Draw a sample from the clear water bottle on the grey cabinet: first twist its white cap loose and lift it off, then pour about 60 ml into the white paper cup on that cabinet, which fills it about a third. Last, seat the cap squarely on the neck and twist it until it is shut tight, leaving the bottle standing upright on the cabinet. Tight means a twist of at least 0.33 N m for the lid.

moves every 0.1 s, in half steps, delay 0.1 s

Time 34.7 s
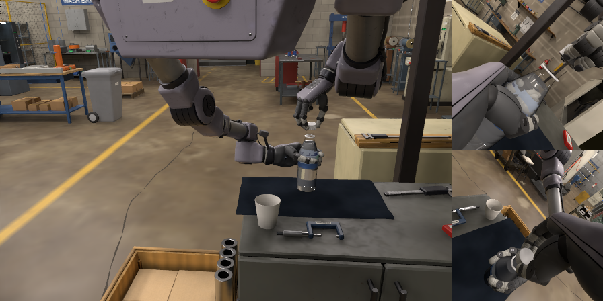C520 R562577506500600500403501474024t516528624i522567625m505566625r488543556l472540551e571533440 L568604502579513440439500421026t515474622i523430624m505436624r487428620l464417609e478550459

R500490500500522500500t500508498i500495499 Li499518496r499506499l498501500
R500494500499514502500t501507498m500497499 Li499518496r499506498l498501500
Rt501506499i500496499 Li499518496r499506498l499503500
Rt501506499m500497499 Li499518496r499506498l498502500
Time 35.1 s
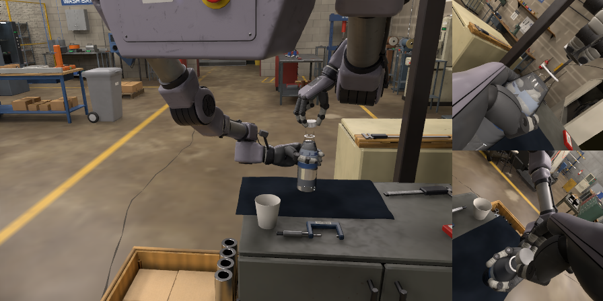C520 R562575506500600500401500485025t515527624i522567625m505567625r488543556l472540551e571535438 L568604502579513440439500421026t515474622i523430624m505436624r487428620l464417609e478550459

Rt501507498r500500501 Li499518496r499506498l498503500
Rt501508498 Li499518496r499506498l498503501
R504496495504502500500 Li499518496r499506498l498503501
R511490485509502500500t500509498i500495499m500496499 Li499518496r499506499l498503500
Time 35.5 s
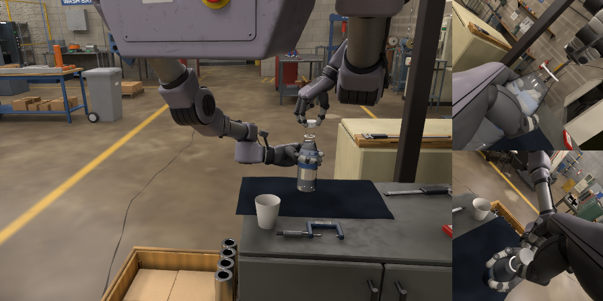C520 R563575506500600501401500485025t516527624i522567625m505567625r488543556l472540551e571536437 L568604502579513440439500421026t515474622i523431624m505436624r487428620l465418609e478550459

R527482471517506501500t501511498r500500499 L500498500i499518496r499506499l498501500
R540472457527508504500m500495498 L500490500i499518496r499506498l498502500
R549468448532508506500 L502474501i499518496r499506498l498503500
R550464446532508506500t501508498m500496499 L504456502t503472492i499518496r499506498l498503500
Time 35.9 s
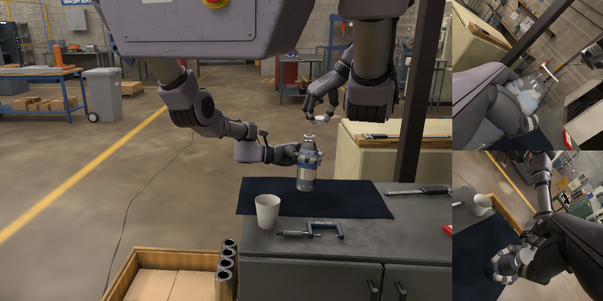C520 R570570499498598519400500490024t515527624i522567626m505566625r488543556l472540551e576545424 L567602502579513440439499421026t515474622i523431624m505437624r487428620l465418608e477552455

R543470454527508504500t500506498i500496499m500497499 L502446501i499518496m500503499r499505499l498503500
R531478466521506503500t500504499i500497499m500498499r500500501 L497442496502500501500i499518496r499505499l498504501
R517488482512504503500t500504499r500500502l500499501 L480452486504500500500i500518496r499505499l498504501
R508494493505502503500t500507498i500497499m500497499 L462462473508498502500i500518496r499506498l498503501
